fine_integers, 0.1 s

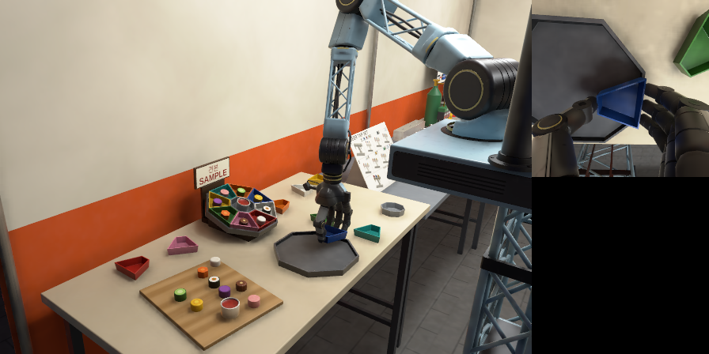R 464 -42 56, 0 -3 -100, 3 -100 3, 70, tips 0 -49 176, 30 45 178, 0 45 178, -30 45 178. Camera -190 1100 717, 59 -73 -34, -77 -64 1
46407,-4231,5568,31156,522,-25,6998,0,-4866,17566,3034,4467,17782,0,4462,17782,-3034,4459,17782

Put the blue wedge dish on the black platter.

46418,-4232,5155,31154,523,25,5511,0,-3661,17415,3034,3801,17698,0,3797,17698,-3034,3793,17698
